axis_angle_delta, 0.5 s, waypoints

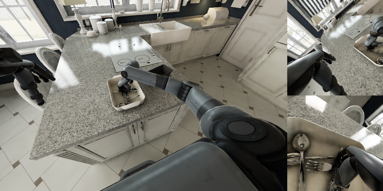R 640 -97 10, -10 -17 -98, 47 86 -19, 0, tips 17 36 107, 24 53 108, 6 44 71, -13 40 63. L 469 199 319, 0 0 -100, -100 0 0, 96, tips 17 13 122, 29 -106 123, 6 -107 125, -18 -107 121. Camera 122 -29 556, 60 -25 -76, -38 -92 0

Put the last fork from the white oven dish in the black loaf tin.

right position: -0.8 0.6 0.3; rotation: -0.18 -0.07 0.98 6.0; thumb: 0.1 0.4 -0.1; index: 0.0 -0.3 -0.1; middle: 0.0 0.0 -0.4; ring: 0.0 0.0 -0.4
left position: 0.0 0.0 0.0
